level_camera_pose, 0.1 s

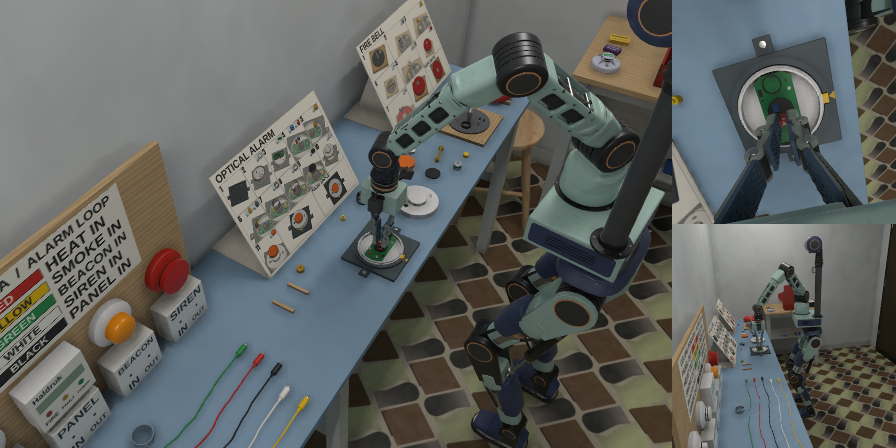R 107 1186 1111, 0 100 0, 86 0 -51, 11. Base. Camera 2046, 0 71 70, 100 1 0
R527796528500600500586500449011 B500500500

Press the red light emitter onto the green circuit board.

R527797528500600500586500449000
